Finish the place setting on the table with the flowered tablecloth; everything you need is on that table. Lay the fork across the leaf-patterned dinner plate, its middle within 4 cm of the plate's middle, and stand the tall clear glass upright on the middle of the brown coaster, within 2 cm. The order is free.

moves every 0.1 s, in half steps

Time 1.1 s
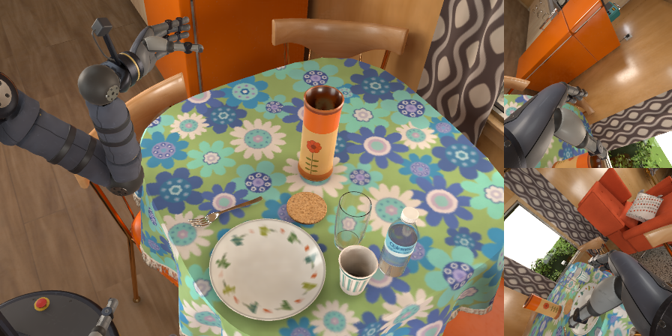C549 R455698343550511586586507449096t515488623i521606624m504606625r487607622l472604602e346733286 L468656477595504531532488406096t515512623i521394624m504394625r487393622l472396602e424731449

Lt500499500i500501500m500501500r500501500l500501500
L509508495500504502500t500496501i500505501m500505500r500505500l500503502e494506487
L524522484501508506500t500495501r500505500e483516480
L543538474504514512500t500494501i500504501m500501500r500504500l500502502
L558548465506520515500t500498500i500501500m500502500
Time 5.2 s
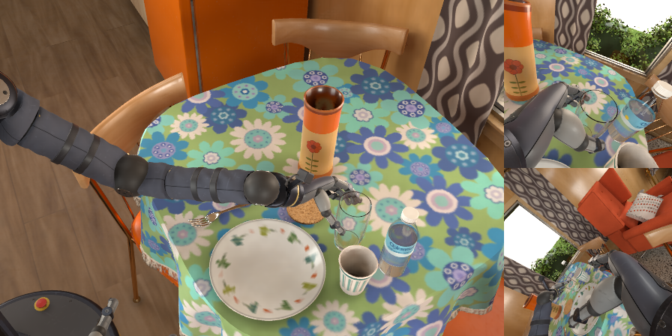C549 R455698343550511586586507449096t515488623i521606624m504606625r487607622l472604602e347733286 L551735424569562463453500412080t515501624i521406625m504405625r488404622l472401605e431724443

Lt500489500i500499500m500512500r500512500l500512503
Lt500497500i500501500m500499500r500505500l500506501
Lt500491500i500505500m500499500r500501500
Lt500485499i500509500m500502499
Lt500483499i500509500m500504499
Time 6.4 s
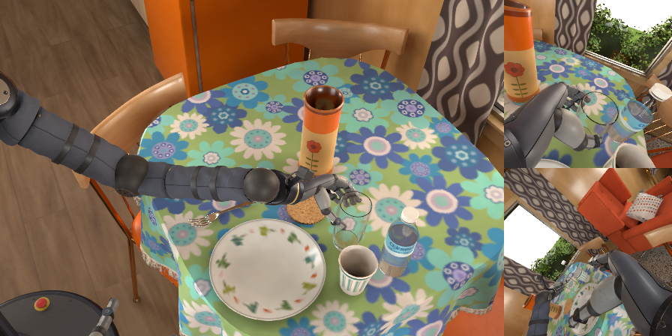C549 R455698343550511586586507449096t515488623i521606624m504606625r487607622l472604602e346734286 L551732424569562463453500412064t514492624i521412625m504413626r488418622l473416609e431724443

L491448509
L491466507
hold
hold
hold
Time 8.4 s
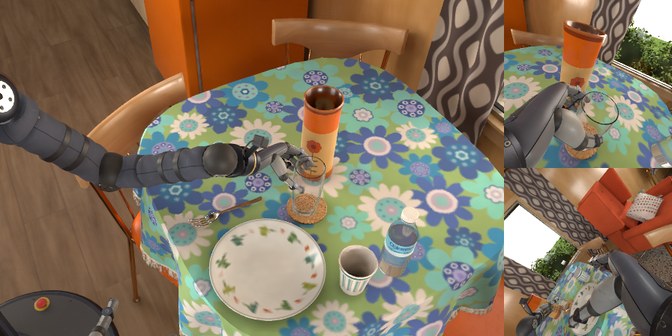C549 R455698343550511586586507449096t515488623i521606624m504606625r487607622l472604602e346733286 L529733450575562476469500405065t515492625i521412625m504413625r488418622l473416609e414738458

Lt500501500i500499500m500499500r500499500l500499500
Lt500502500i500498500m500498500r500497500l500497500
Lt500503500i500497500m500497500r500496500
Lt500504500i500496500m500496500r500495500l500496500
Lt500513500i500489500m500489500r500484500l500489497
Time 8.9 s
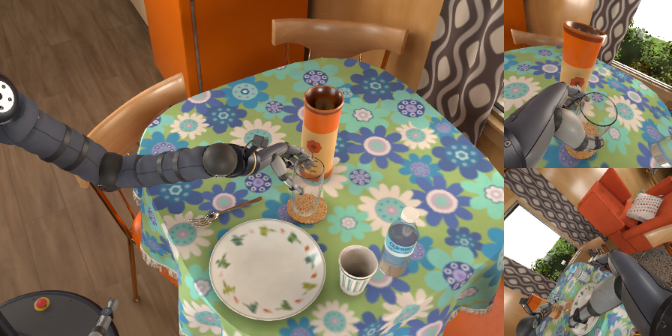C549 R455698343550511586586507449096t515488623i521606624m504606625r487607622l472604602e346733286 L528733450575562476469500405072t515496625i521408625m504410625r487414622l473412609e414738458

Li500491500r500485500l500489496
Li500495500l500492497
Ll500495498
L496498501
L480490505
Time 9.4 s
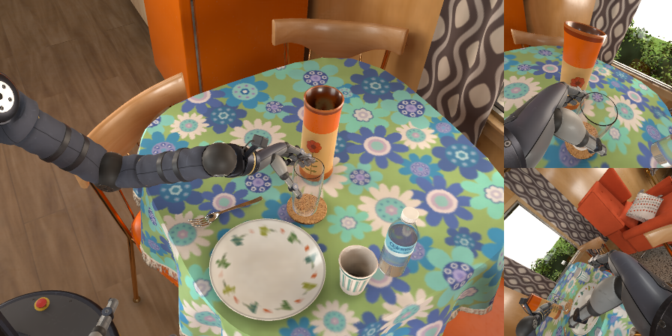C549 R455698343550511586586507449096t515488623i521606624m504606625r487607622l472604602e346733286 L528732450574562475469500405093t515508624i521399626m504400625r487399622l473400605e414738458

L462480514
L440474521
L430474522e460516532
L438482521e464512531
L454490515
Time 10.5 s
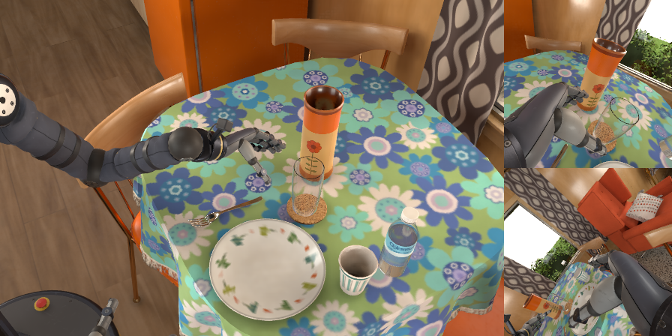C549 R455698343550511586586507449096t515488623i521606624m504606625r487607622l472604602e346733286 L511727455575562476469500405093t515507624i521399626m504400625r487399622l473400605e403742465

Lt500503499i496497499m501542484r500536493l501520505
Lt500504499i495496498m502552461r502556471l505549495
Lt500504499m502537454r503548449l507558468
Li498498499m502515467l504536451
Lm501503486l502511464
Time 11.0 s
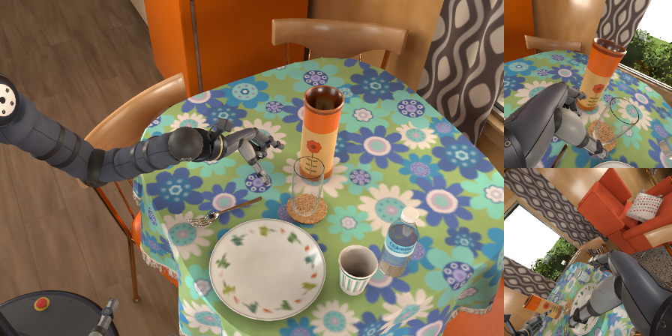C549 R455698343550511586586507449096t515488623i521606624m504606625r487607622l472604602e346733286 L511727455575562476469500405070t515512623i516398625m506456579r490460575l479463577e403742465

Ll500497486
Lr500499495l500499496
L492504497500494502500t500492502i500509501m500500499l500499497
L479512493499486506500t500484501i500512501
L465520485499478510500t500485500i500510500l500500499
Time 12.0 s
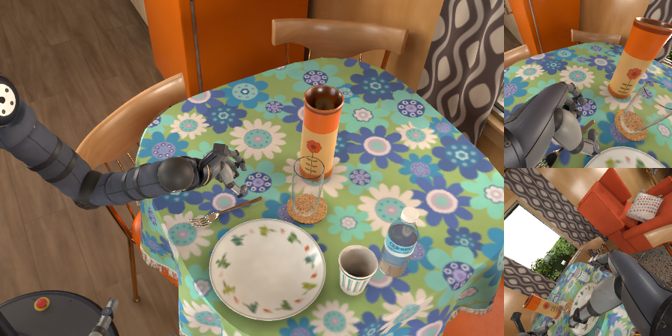C549 R455698343550511586586507449096t515488623i521606624m504606625r487607622l472604602e347734286 L494738450566575501506496400030t516484608i516423608m506456574r490460566l478461560e402746451

L451540481501464518500t500499500i500500501e497502452
L453542481501464518500t500495498i500505498m500500498r500500498l500500498e497502454
L459546482499464518500t500497499i500505499m499500500r499500500l501500500
L465550485498466516500i500502499m500500501e493498440
L476548489498470514500t500498500i500502500m500500501r500500501l500500501e491496435
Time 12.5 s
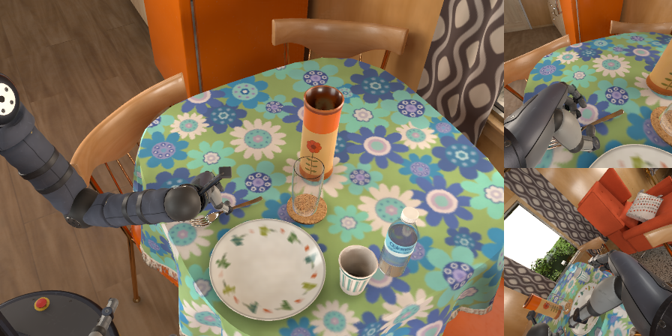C549 R455698343550511586586507449096t515488623i521606624m504606625r487607622l472604602e346733286 L482750446550584519538498408021t516478606i517428608m506456574r490460566l479461560e400746437

L489540492500476512500t500501500e498492446
L497528496499484508500t500498499i501506498m500500498r500500498l500500498e506492469
Lt500501500i500501500m500501500r500501500l501500500e504496487
Lt500496499i500503499m500500499r500500499l501500499
Lt501499500i500498501m500500501r500500501l500500501
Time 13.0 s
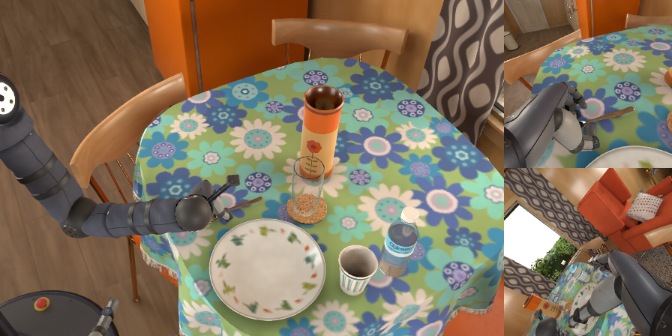C549 R455698343550511586586507449096t515488623i521606624m504606625r487607622l472604602e346733286 L481755445544587523547500412017t516476606i517432607m506457573r490460565l479461559e400745429

hold
L500510500t501497501i500504501
L498528500t500496501i500504501e495506519
L498540500i500505500e493508523
L498538502t500497500e492506513
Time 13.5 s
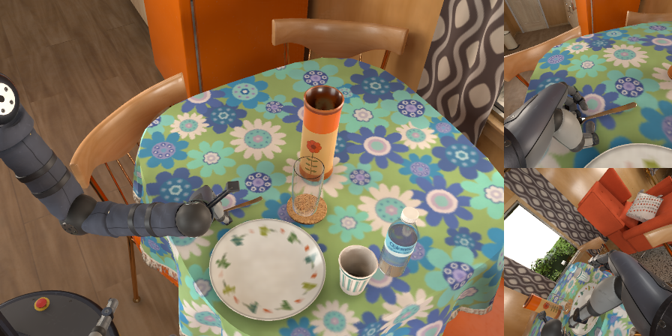C549 R455698343550511586586507449096t515488623i521606624m504606625r487607622l472604602e346733286 L481761445544587523547500412012t517472607i517435608m506457574r490460566l478461560e399746432

L498528500t500501499i500502499
Lt500499498i501504498m500500498r500500498l501500498
Lt500501500i500501500m500499500r500499500l501500500
Lt500498500i500502500m500500499r500500499l500500499
Lt500498501i500502501m500500501r500500501l500500501
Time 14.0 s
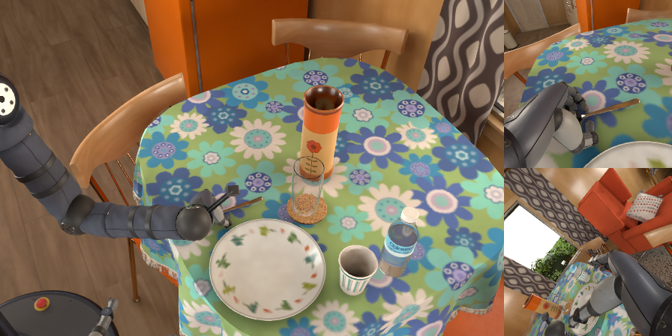C549 R455698343550511586586507449096t515488623i521606624m504606625r487607622l472604602e346733286 L481764445544587523547500412010t517472606i518437607m506456573r490460565l479461559e398746433

Lt500496500i500504500m500500501
Lt500496500i500505500
Lt500496500i500505500
Lt500497500i500505500
Lt500497500i500505500
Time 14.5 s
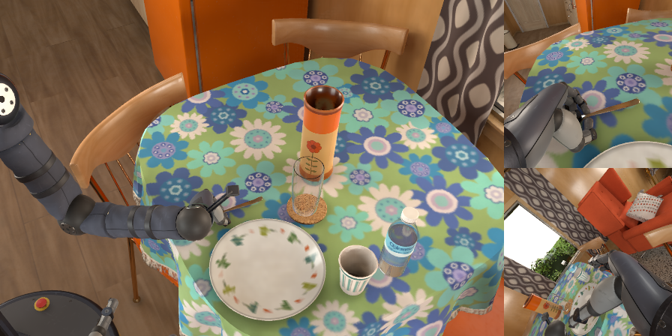C549 R455698343550511586586507449096t515488623i521606624m504606625r487607622l472604602e346733286 L481764445544587523547500412000t517466606i519444608m506456574r490460566l479461560e398746433

Lt500497500i500505500
Lt500497500i500502500
Lt500500499i500502498
Lt501498498i501503497m500500497r500500497l500500497
Ll501500497
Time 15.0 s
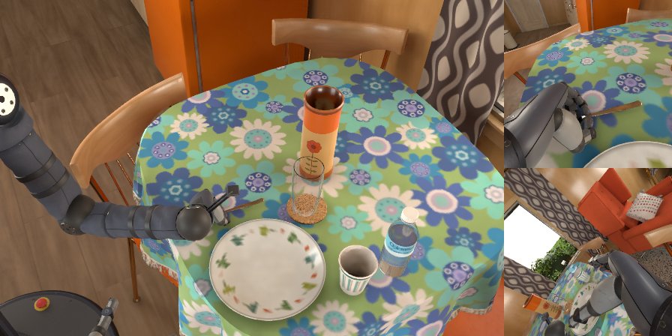C549 R455698343550511586586507449096t515488623i521606624m504606625r487607622l472604602e346733286 L481764445544587523547500412000t518465606i519446607m506456572r490460564l479461558e398746433

Lt501496498i501504498m500500497r500500497
L500500500m500500497r500500497l501499498
Li500504499m500500497l500500498
Lt500497499m500500497r500500497l500500498
L500496500m500500497r500500497l500500498
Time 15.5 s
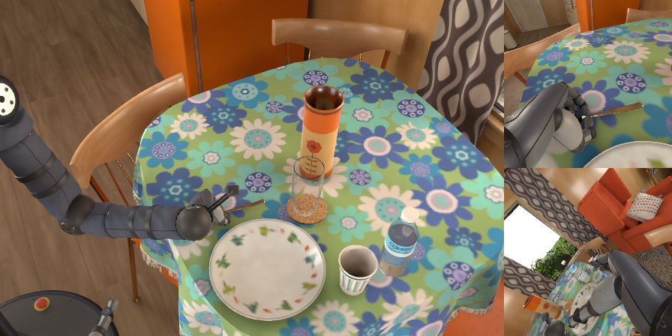C549 R455698343550511586586507449096t515488623i521606624m504606625r487607622l472604602e346733286 L481764445544587523547500412000t518464606i519447608m506456568r490460560l479460555e398746433

L500490500
L500482500m500500497r500499498l500499498
L500476500500504500500
L502468500500510500500
L502460498500516500500m500499500r499498499
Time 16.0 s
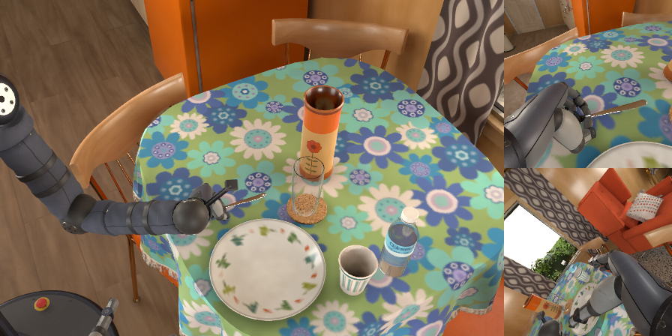C549 R455698343550511586586507449096t515488623i521606624m504606625r487607622l472604602e346733286 L481757445545587521542500409000t517464606i519447608m507456564r490459558l478459552e399746433

L503456495500520500500
L505458491500520500500
L505470491500514500500
L503486495
hold
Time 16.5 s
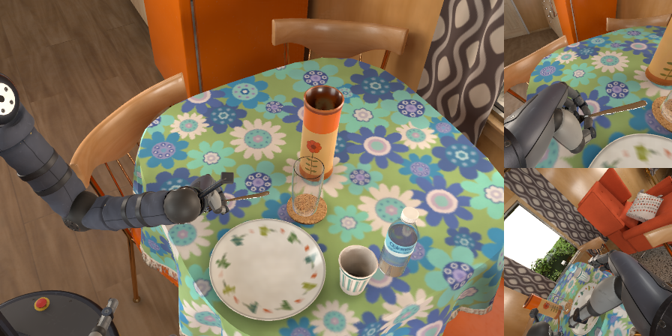C549 R455698343550511586586507449096t515488623i521606624m504606625r487607622l472604602e346733286 L482750443548587515531500405000t517464606i519447608m507455565r490458557l478459552e400746435

hold
hold
L510500482500508500500
L523500462500518500500
L534500443500526500500
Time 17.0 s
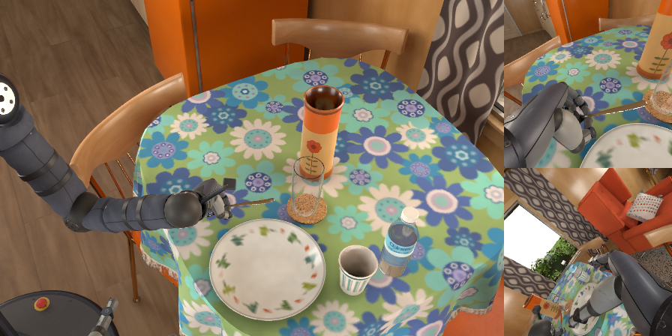C549 R455698343550511586586507449096t515488623i521606624m504606625r487607622l472604602e346733286 L485750440548587512525500403000t517464606i519447608m507455565r490458557l478459552e401745434

L541500432500532500500
L544500425500534500500
L543502423500534500500
L544506425500534500500e521488489
L544514425500534500500e521488495
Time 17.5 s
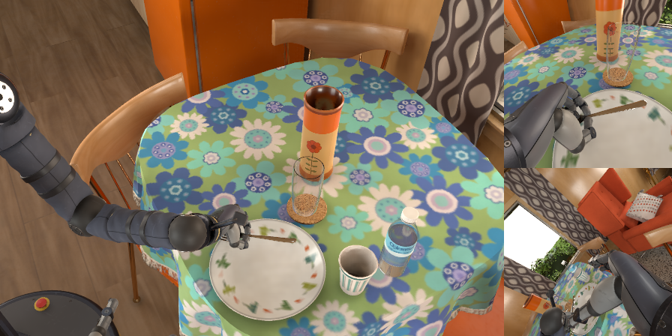C549 R455698343550511586586507449096t515488623i521606624m504606625r487607622l472604602e346733286 L498751417549587496492500400000t517464606i519447608m507455565r490458557l478459552e406742429

L541524432500528498500e525486504
L536532440498522498500e523488503
L523538462498512500500e512494500
L512536482
L503528495
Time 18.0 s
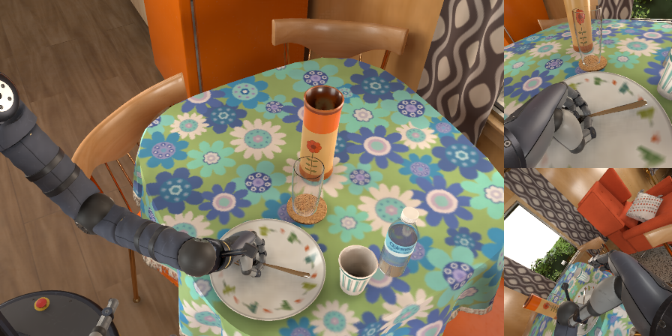C549 R455698343550511586586507449096t515488623i521606624m504606625r487607622l472604602e346734286 L504759406549587490479500402000t517464606i519447608m507455565r490458557l478459552e410740428

L498518500
L498510500
hold
hold
hold
Lt500498499i500502499
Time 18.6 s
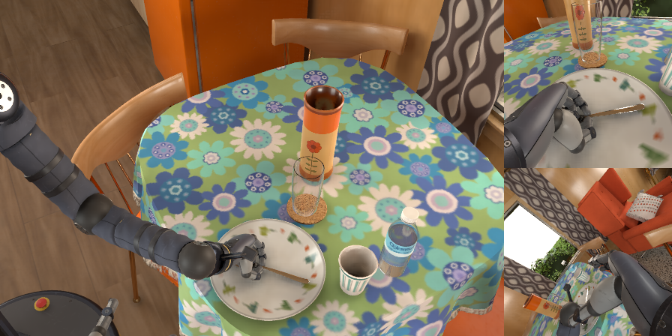C549 R455698343550511586586507449096t515488623i521606624m504606625r487607622l472604602e346733286 L504762406549587489479500402000t517464606i519447608m507455565r490458557l478459552e410740428

Lt500500499i500501500
Lt500502500i500498500
Lt500503500i500497499
Lt500504500i499496499
Lt500507501i499490500m500500502r500500502l500500502
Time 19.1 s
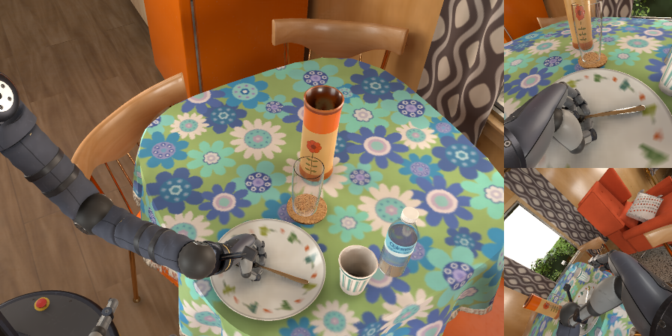C549 R455698343550511586586507449096t515488623i521606624m504606625r487607622l472604602e346733286 L504762406549587489479500402002t517467606i519445608m507455565r490458557l478459552e410740428

Lt500504500l500501504
Lm500501507r501503504
Lm500501507r500502504l500500503
Lr500502504l500500502
L500490500m500500503r500500502
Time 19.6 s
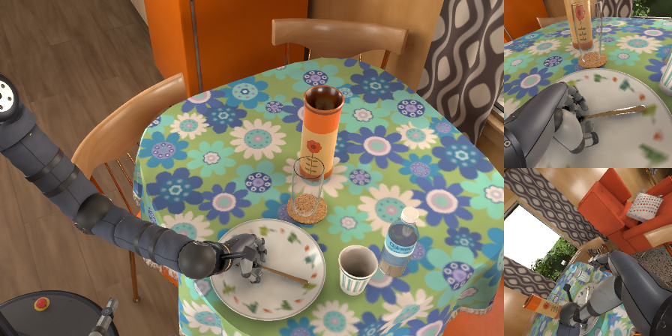C549 R455698343550511586586507449096t515488623i521606624m504606625r487607622l472604602e346733286 L504762406549587489479500402011t517472606i518436608m507456573r490460563l478460557e410740428

L498472500t500499501r500500502l501500501
L492450501499500494500t499508502i498491500r500500502l501500501
L480434505498500486500t498514503i497484502
L465426509495500479500r500500502l500501501
L453424511494500475500t499508502
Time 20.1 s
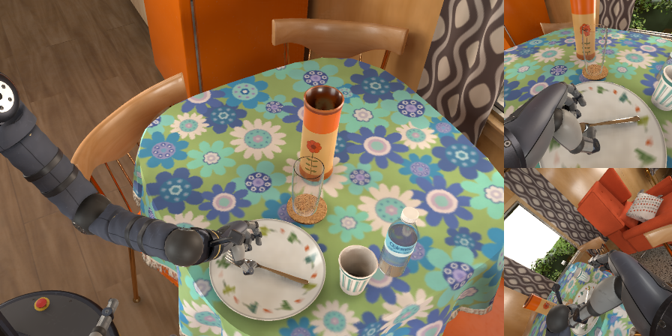C549 R455698343550511586586507449096t515488623i521606624m504606625r487607622l472604602e346733286 L501748407557582488479500402029t516483609i516422610m507456574r490460565l479460559e407742430

L447430512494500475500t500503501e468520527
L447438512495500477500e469518527
L453450511497500480500e473514520
L463464507498500484500e480510515
L476478503
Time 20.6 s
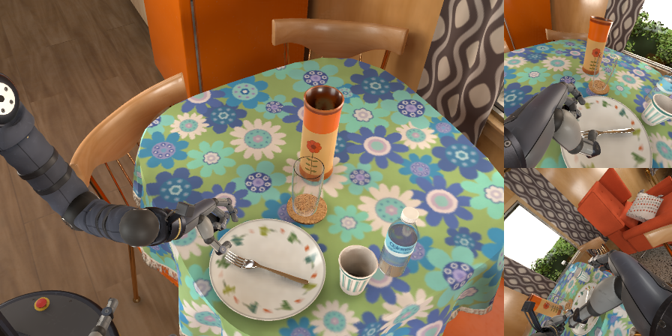C549 R455698343550511586586507449096t515488623i521606624m504606625r487607622l472604602e346733286 L488732409571568485479500402034t516486610i515420610m507456574r490460566l478461559e399746436

L490490503499500496500
L500498500
hold
hold
hold
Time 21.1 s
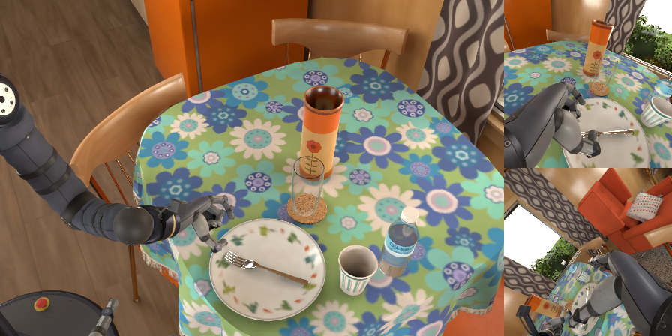C549 R455698343550511586586507449096t515488623i521606624m504606625r487607622l472604602e346733286 L487731410573567484479500402034t516486610i515420610m507456574r490460566l478461559e399746436

hold
hold
hold
hold
hold
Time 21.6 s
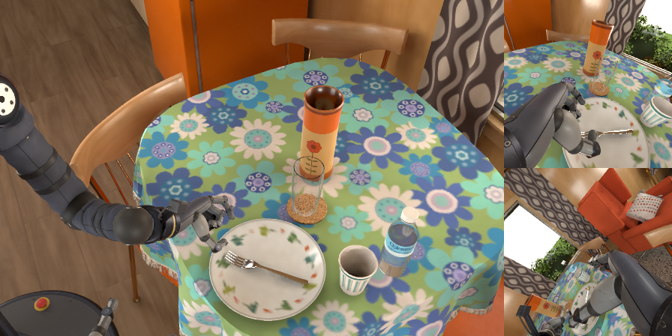C549 R455698343550511586586507449096t515488623i521606624m504606625r487607622l472604602e346733286 L487731410573567484479500402034t516486610i515420610m507456574r490460566l478461559e399746436

done
